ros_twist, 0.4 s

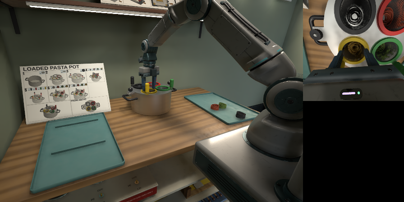R 640 156 1034, 0 0 -100, 25 -97 0, 60. Base. Camera -141 531 1308, 83 -42 -38, -44 -90 2

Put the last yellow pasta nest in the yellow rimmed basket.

twist: {linear: {x: 0.000, y: 0.001, z: 0.022}, angular: {x: 0.00, y: 0.00, z: 0.00}}
gripper: {position: 0.060}
cmd_vel: {linear: {x: 0.000, y: 0.000}, angular: {z: 0.000}}
